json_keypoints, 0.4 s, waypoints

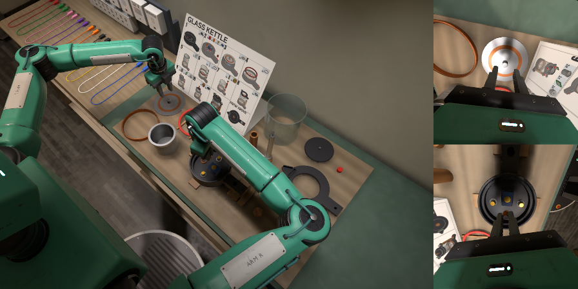R 506 0 96, 0 0 -100, -98 -20 0, 12. L 619 335 81, 0 0 -100, 100 -4 0, 34. Base. Camera 217 -350 916, 35 37 -86, 66 -75 -6
{"right": {"points": [506.5, 0.6, 215.6, 522.3, 3.5, 95.5, 490.5, -3.1, 95.6]}, "left": {"points": [619.7, 334.6, 200.9, 646.3, 333.8, 80.8, 592.0, 336.0, 81.0]}, "base": [0.0, 0.0, 0.000]}

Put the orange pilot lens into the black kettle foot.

{"right": {"points": [504.8, 31.8, 190.6, 514.8, 34.3, 70.6, 495.3, 30.1, 70.5]}, "left": {"points": [620.2, 334.6, 201.2, 646.5, 333.2, 81.0, 592.3, 335.3, 81.4]}, "base": [0.1, 0.0, 0.000]}
